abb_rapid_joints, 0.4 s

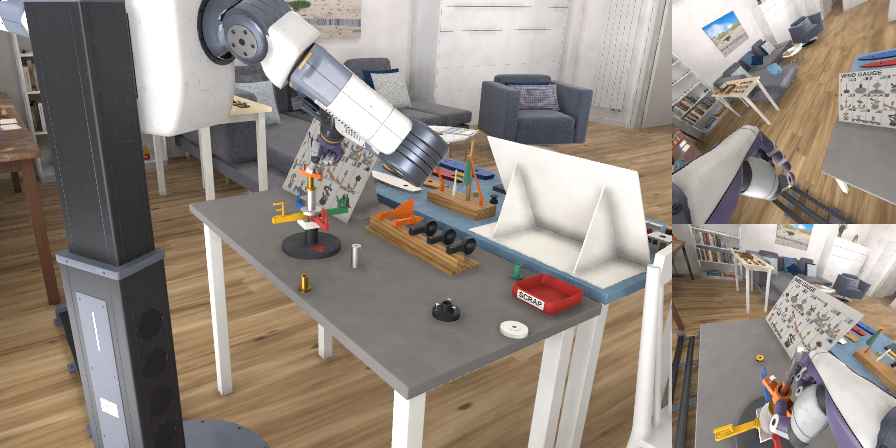R joints 22 51 -47 123 41 -52 50, 439 -106 212, -11 40 -91, 96 28 1, 10, tips 18 29 107, 18 63 108, 7 45 63, -10 43 56, -22 41 51. L joints 49 101 -26 128 85 -75 57, 419 402 513, 5 -13 -99, -94 -35 0, 0, tips 15 -38 125, 16 -56 126, 6 -44 74, -10 -40 66, -22 -39 59. Torso joints 809. Base. Camera -752 -812 598, 82 44 -36, 47 -88 0
T_ROB_R: MoveAbsJ [21.8,50.6,-47.2,123.4,40.9,-52.3,49.5], vmax, fine, tool0;
T_ROB_R: g_MoveTo 9.9;
T_ROB_R: Set_thumb [17.9,29.1,107.1];
T_ROB_R: Set_index [18.1,62.7,108.5];
T_ROB_R: Set_middle [6.5,45.4,62.9];
T_ROB_R: Set_ring [-10.1,43.0,56.1];
T_ROB_R: Set_little [-21.7,41.4,51.3];
T_ROB_L: MoveAbsJ [49.1,101.5,-26.0,128.1,85.3,-75.4,56.7], vmax, fine, tool0;
T_ROB_L: g_MoveTo 0.0;
T_ROB_L: Set_thumb [15.1,-38.3,124.6];
T_ROB_L: Set_index [16.0,-55.7,125.8];
T_ROB_L: Set_middle [6.3,-43.5,74.4];
T_ROB_L: Set_ring [-9.7,-40.4,66.2];
T_ROB_L: Set_little [-21.6,-39.4,59.0];
Set_torso [809.5];
Set_base [0.0,0.0,0.0];

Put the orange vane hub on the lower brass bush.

T_ROB_R: MoveAbsJ [21.4,50.5,-47.4,122.9,40.4,-51.7,49.3], vmax, fine, tool0;
T_ROB_R: g_MoveTo 0.0;
T_ROB_R: Set_thumb [18.3,36.2,103.1];
T_ROB_R: Set_index [19.7,53.0,104.0];
T_ROB_R: Set_middle [6.6,45.5,62.9];
T_ROB_R: Set_ring [-10.4,42.4,56.2];
T_ROB_R: Set_little [-21.1,40.7,51.6];
T_ROB_L: g_MoveTo 0.4;
T_ROB_L: Set_thumb [14.5,-38.6,124.4];
T_ROB_L: Set_index [15.8,-55.8,125.8];
T_ROB_L: Set_middle [6.3,-43.6,74.6];
T_ROB_L: Set_ring [-9.7,-40.8,65.5];
T_ROB_L: Set_little [-21.3,-39.3,59.3];
Set_base [0.0,-0.1,0.0];
